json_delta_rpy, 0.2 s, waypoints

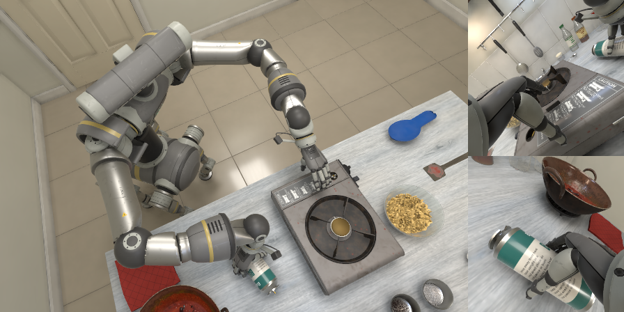R 726 -346 37, 28 6 -96, -51 -83 -21, 81, tips 13 -7 104, 18 86 105, 3 86 105, -10 86 102, -24 86 87. L 823 -42 123, 18 -28 -94, -67 67 -33, 81, tips 13 10 103, 18 -89 104, 3 -89 105, -11 -90 102, -24 -88 86. Camera 794 -409 957, -26 39 -88, 93 35 -11

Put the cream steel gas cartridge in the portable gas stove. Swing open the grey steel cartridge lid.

{"right": {"position": {"x": 0.0, "y": 0.2, "z": 0.0}, "grip": 0.90, "thumb": {"thumb_x": 0.0, "thumb_y": 5.2, "thumb_z": 0.1}, "index": {"index_x": 0.0, "index_y": -3.0, "index_z": 0.0}, "middle": {"middle_x": 0.0, "middle_y": -5.0, "middle_z": 0.0}, "ring": {"ring_x": 0.0, "ring_y": -5.0, "ring_z": 0.0}, "little": {"little_x": 0.0, "little_y": -1.1, "little_z": 1.0}}, "left": {"position": {"x": -0.8, "y": -4.3, "z": -21.7}}}
